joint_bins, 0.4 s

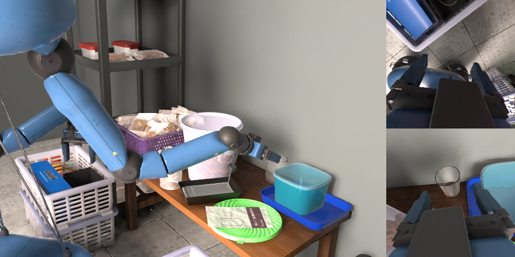R joints 64 23 84 29 -52 -32, 445 -779 556, 69 -55 -48, -62 -78 0, 94. L joints -39 23 91 0 -114 39, 453 -85 478, 0 0 -100, 0 -100 0, 94. Torso joints 262. Camera -823 -708 1082, 93 14 -33, 15 -99 2

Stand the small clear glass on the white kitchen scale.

118 126 101 131 183 127 255 128 128 128 128 128 128 255 128
